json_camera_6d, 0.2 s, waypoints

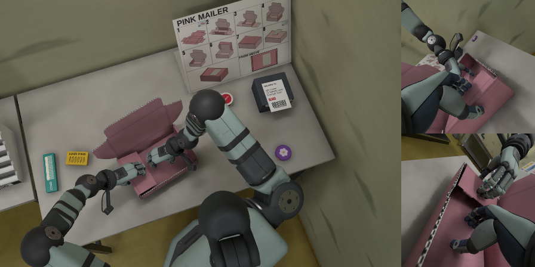R -134 103 1369, 0 33 94, -98 18 -7, 47, tips 16 7 104, 18 68 105, 4 66 105, -11 69 102. L -219 149 1301, 15 23 96, -82 57 -1, 47, tips 13 -10 104, 18 -69 105, 3 -70 105, -11 -68 102. Base. Camera 2143, 0 -33 -95
{"right": {"position": [-0.134, 0.103, 1.369], "rotation": [0.196, 0.927, -0.320, -0.981, 0.184, -0.068], "gripper": 0.047, "thumb": [0.016, 0.007, 0.104], "index": [0.018, 0.068, 0.105], "middle": [0.004, 0.066, 0.105], "ring": [-0.011, 0.069, 0.102]}, "left": {"position": [-0.219, 0.149, 1.301], "rotation": [0.551, 0.790, -0.269, -0.822, 0.570, -0.007], "gripper": 0.047, "thumb": [0.013, -0.010, 0.104], "index": [0.018, -0.069, 0.105], "middle": [0.003, -0.070, 0.105], "ring": [-0.011, -0.068, 0.102]}, "base": [0.000, 0.000, 0.000]}

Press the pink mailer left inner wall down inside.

{"right": {"position": [-0.133, 0.104, 1.379], "rotation": [0.198, 0.927, -0.317, -0.980, 0.187, -0.064], "gripper": 0.045, "thumb": [0.013, 0.011, 0.104], "index": [0.018, 0.069, 0.105], "middle": [0.003, 0.068, 0.105], "ring": [-0.011, 0.069, 0.102]}, "left": {"position": [-0.220, 0.150, 1.307], "rotation": [0.551, 0.789, -0.273, -0.830, 0.552, -0.079], "gripper": 0.022, "thumb": [0.014, -0.031, 0.101], "index": [0.018, -0.058, 0.104], "middle": [0.003, -0.064, 0.104], "ring": [-0.011, -0.065, 0.102]}, "base": [0.000, 0.000, 0.000]}
